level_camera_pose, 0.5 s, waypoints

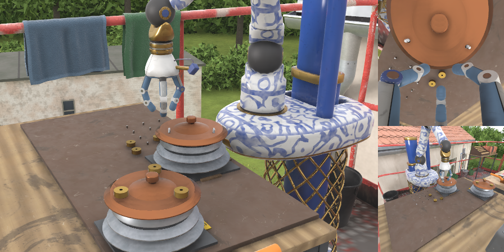R -68 400 1166, 1 100 0, -81 0 -59, 44, tips 0 -30 146, 26 15 146, -26 15 146. Base. Camera 1361, 0 36 93, 100 0 0
R483600542501600500419500441044t500500500i500500500m500500500 B500500500

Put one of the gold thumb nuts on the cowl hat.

R470607547500600500511500401044
